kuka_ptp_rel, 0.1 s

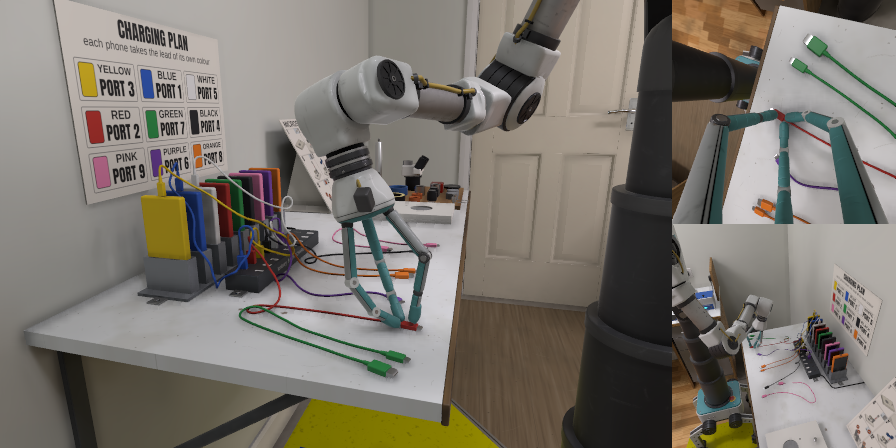R joints 21 18 -64 102 46 -100 78, 302 18 14, -33 6 -94, 92 -18 -34, 11, tips 0 -18 200, 8 4 199, -8 5 200. Torso joints 520. Base. Camera 214 562 286, 30 -92 -25, -95 -30 -2

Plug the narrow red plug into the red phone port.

PTP_REL {A1 -0.04, A2 -0.04, A3 -0.68, A4 0.33, A5 -0.19, A6 -0.26, A7 -0.68}
GRIP(10.9)
